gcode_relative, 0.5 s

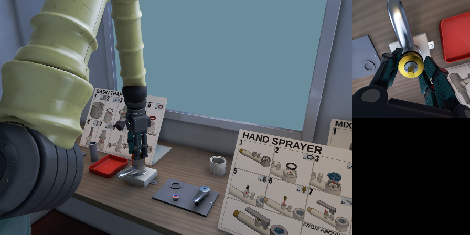R 590 -207 120, 0 1 -100, 76 65 0, 45. Base. Camera -213 -502 556, 93 17 -34, 18 -98 1

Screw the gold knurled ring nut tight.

G91 G1 X0.3 Y-0.7 Z-0.2 A-0.2 B-0.1 C-52.5 S39.1
